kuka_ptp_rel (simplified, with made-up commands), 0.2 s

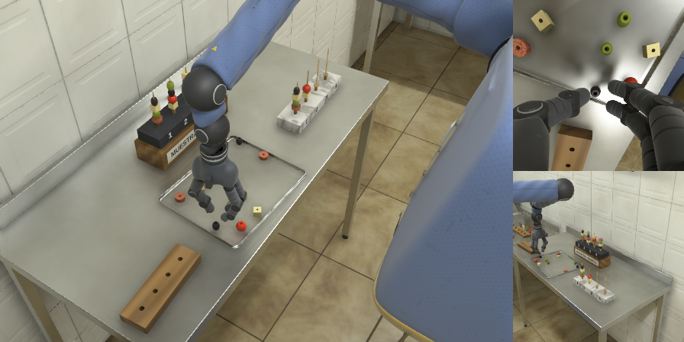R joints 91 19 -113 111 -69 -8 -18, 621 10 71, 0 -1 -100, -95 -31 0, 22, tips 0 -23 176, 15 22 178, -15 22 178. Torso joints 856. Base. Camera 46 667 1070, 41 -58 -71, -82 -58 0

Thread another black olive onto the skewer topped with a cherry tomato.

PTP_REL {A1 -0.29, A2 -0.77, A3 0.01, A4 -0.42, A5 0.02, A6 -0.23, A7 -0.34}
